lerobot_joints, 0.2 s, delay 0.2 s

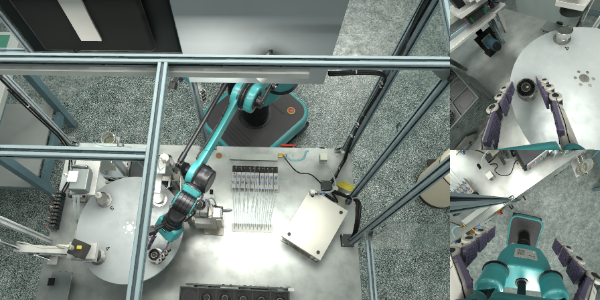R joints -33 7 97 0 90 33, 424 79 306, 0 0 -100, 0 -100 0, 116. L joints 19 63 95 16 48 157, 911 426 196, 69 2 -72, 3 -100 0, 50. Torso joints 86. Camera 829 817 1644, -23 -32 -92, -74 67 -5
{"right_j1.pos": -33.3, "right_j2.pos": 6.8, "right_j3.pos": 97.0, "right_j4.pos": -0.1, "right_j5.pos": 90.0, "right_j6.pos": 33.2, "right_grip.pos": 100, "left_j1.pos": 18.9, "left_j2.pos": 63.2, "left_j3.pos": 94.7, "left_j4.pos": 15.7, "left_j5.pos": 48.4, "left_j6.pos": 156.8, "left_grip.pos": 43, "t1.pos": 85.7}

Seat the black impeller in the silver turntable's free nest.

{"right_j1.pos": -33.3, "right_j2.pos": 6.8, "right_j3.pos": 97.0, "right_j4.pos": -0.1, "right_j5.pos": 89.9, "right_j6.pos": 33.2, "right_grip.pos": 100, "left_j1.pos": 20.3, "left_j2.pos": 49.0, "left_j3.pos": 96.1, "left_j4.pos": 16.9, "left_j5.pos": 48.8, "left_j6.pos": 155.1, "left_grip.pos": 63, "t1.pos": 85.8}
